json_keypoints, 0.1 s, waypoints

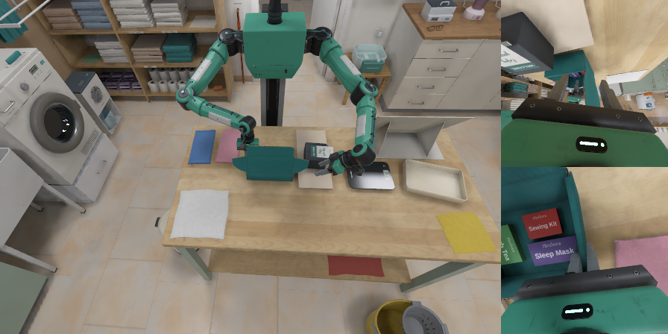R 626 -118 927, 26 0 -97, 0 -100 0, 9. L 755 225 1037, -14 -68 -71, 90 -38 19, 60. Base. Camera 1433 -1 1988, -58 -8 -81, -7 100 -5
{"right": {"points": [595.3, -117.9, 1042.7, 626.4, -103.4, 926.8, 626.3, -132.3, 926.8]}, "left": {"points": [772.7, 307.0, 1122.8, 791.8, 209.5, 1044.5, 719.1, 240.3, 1029.6]}, "base": [0.0, 0.0, 0.000]}

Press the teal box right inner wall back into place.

{"right": {"points": [592.8, -119.1, 1038.9, 623.1, -109.3, 922.7, 623.1, -129.4, 922.8]}, "left": {"points": [784.6, 313.9, 1108.0, 816.0, 211.1, 1041.3, 736.8, 223.1, 1034.0]}, "base": [0.2, -0.3, 0.000]}
